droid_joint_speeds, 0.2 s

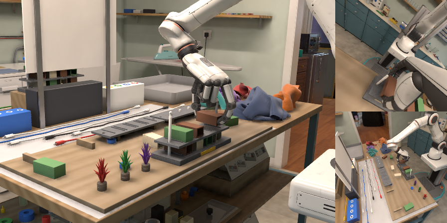R joints 1 29 89 -42 121 139, 516 -28 953, 1 0 -100, -100 2 -1, 66, tips 21 22 176, 34 109 178, 9 109 178, -15 61 79, -31 60 72. Torso joints 499. Base. Camera -74 975 1233, 59 -78 -23, -79 -61 3

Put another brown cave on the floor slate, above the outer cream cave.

[0.01, 0.03, 0.01, 0.03, -0.08, -0.03, 0.63, 0.000, 0.000, 0.000, 0.000, 0.000, 0.000, 0.000, 0.000, 0.000, 0.000, 0.000, 0.000, 0.000, 0.000, 0.000, 0.000, 0.000, 0.000, 0.00]
